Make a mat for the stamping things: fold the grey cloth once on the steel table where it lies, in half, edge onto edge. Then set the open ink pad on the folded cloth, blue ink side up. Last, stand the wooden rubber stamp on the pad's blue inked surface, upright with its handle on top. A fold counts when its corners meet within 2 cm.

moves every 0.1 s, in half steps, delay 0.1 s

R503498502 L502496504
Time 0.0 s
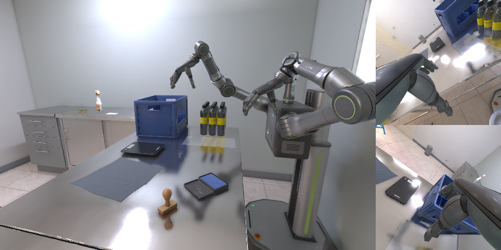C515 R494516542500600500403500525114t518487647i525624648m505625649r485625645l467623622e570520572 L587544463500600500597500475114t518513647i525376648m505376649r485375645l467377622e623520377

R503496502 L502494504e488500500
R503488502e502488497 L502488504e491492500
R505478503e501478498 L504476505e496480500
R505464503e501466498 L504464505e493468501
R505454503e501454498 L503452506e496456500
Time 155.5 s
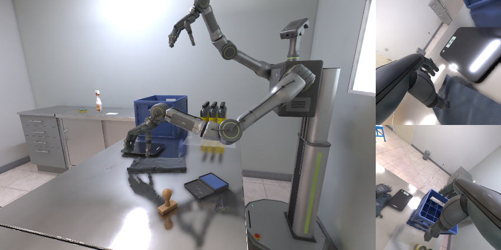C515 R494454542500600500403500525114t518487647i525624648m505625649r485625645l467623622e570459572 L438593469487598484587504452114t517515646i525372642m505381645r485387642l467393629e547561446

Lt498520484i500481487l498468477
Lt502507492l499483484
Lt501502496r500494495
Lt502500499i500501501m500501501r500501501l501501501
L512490495500502500500t500496503i500505505m500505505r500505505l502507507
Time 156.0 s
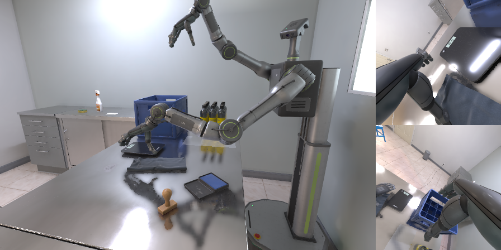C515 R494454542500600500403500525114t518487647i525624648m505625649r485625645l467623622e570459572 L438593469487598484587504452114t518543626i525346625m505346627r485346623l465356605e547561446

L523482488501504498500t500493507i500508508m500509508r500509509l502510510
L545474473501508498500t500490510i500510510m500511510r500511509l501505505
L568472458504510498500t500488509i500511509m500511509r500511509l500505504
L589476445505514496500t500488508i500512509m500511509r500511508l500504503
L605482433506518494500i500507505m500506504r500505504
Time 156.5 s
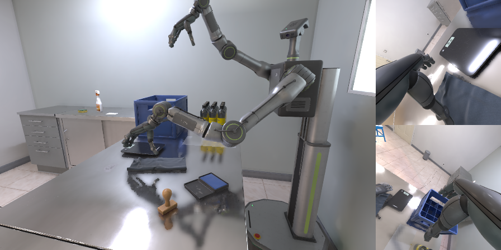C515 R494454542500600500403500525114t518487647i525624648m505625649r485625645l467623622e570459572 L445589464486598485585504448114t518531636i525359638m505359639r485360636l467367616e553563435

L615488427507520492500t500495503i500506504m500506504r500504503
L620494423507522492500t500497501i500504502r500502501
L622496422507522492500t500497502
L622498422506522490500t500499500i500505502m500503501
L622496422506520490500t500506497i500499500m500501500
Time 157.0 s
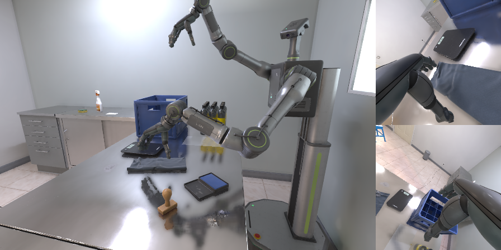C515 R494454541500600500403500525114t518487647i525624648m505625649r485625645l467623622e570459572 L467588450488599490578503437114t518522642i525367643m505367644r485366640l467372619e569563410

L622496422506520490500t501500500i500499500
L623496420506522490500t500499501m500499500l499497498
L622498422506522490500t502496502
L623498420506522490500t500498501
L622498422505520491500
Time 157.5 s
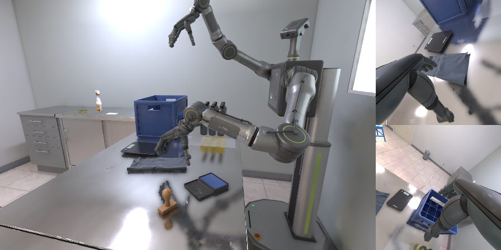C515 R494454541500600500403500525114t518487647i525624648m505625649r485625645l467623622e570459572 L491588434493600495568501426114t519522642i525367643m505367644r485366640l467369617e590550386

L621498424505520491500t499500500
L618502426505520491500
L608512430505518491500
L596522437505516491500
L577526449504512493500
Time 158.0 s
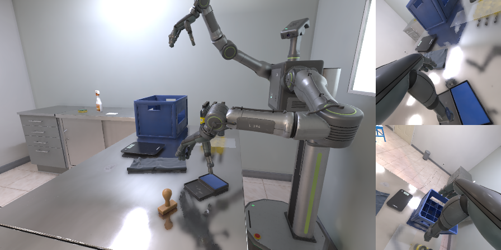C515 R494454541500600500403500525114t518487647i525624648m505625649r485625645l467623622e570459572 L513589420497600498557500418114t518521642i525367643m505367644r485366640l467369617e608529371

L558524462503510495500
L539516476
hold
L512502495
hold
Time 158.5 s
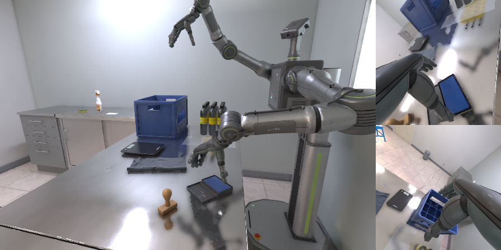C515 R494454541500600500403500525114t518487647i525624648m505625649r485625645l467623622e570459572 L522594414499600500552501415114t518521642i525367643m505367644r485366640l467369617e613524369

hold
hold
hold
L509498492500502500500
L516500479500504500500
